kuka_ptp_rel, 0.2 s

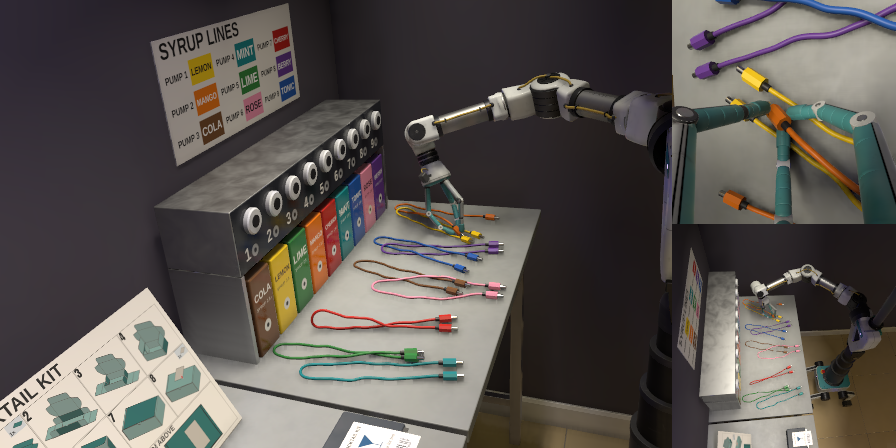R joints 96 46 -109 67 120 -94 49, 559 -365 894, -40 25 -88, 75 -46 -47, 18, tips 0 -23 198, 9 4 198, -11 6 198. Torso joints 360. Base. Camera 143 1255 1681, 40 -82 -41, -91 -39 -10

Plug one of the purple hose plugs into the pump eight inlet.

GRIP(30.1)
SET_thumb({thumb_x 0.0, thumb_y -5.3, thumb_z 0.4})
SET_index({index_x 9.5, index_y 5.8, index_z 0.4})
SET_middle({middle_x -7.0, middle_y 4.1, middle_z 0.6})
